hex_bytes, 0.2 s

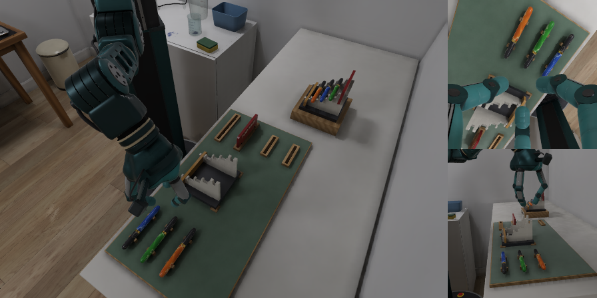R -117 466 265, -1 100 0, -84 0 54, 37, tips 0 -27 153, 23 13 152, -23 13 152. Base. Camera 1526, 0 77 63, 100 0 0

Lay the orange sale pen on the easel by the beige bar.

7707897F98008047BEBF58008008008008008008008008008078007C1
